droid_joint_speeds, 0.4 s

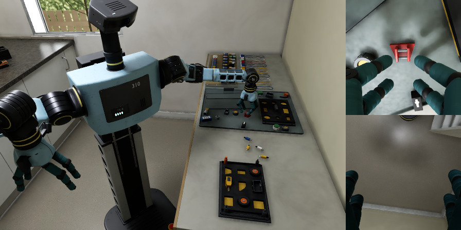R joints 146 84 -114 124 114 -113 -11, 328 -334 390, 0 0 -100, 57 82 0, 112, tips 19 -66 131, 19 66 131, -19 66 131, -19 -66 131. L joints -46 44 62 75 -120 87 -35, 117 701 55, 0 0 -100, 96 29 0, 27, tips 19 21 131, 19 -22 131, -19 -21 131, -19 22 131. Torso joints 751. Base. Camera 874 -287 881, -69 44 -58, 57 82 -5

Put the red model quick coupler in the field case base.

[0.00, 0.00, 0.00, 0.00, 0.00, 0.00, 0.00, 0.00, 0.000, 0.000, 0.000, 0.000, 0.000, 0.000, 0.000, 0.000, 0.000, 0.000, 0.000, 0.000, 0.03, 0.00, -0.07, -0.05, -0.01, -0.05, -0.01, 0.77, 0.000, 0.000, 0.000, 0.000, 0.000, 0.000, 0.000, 0.000, 0.000, 0.000, 0.000, 0.000, 0.000, 0.000, 0.000, 0.000]
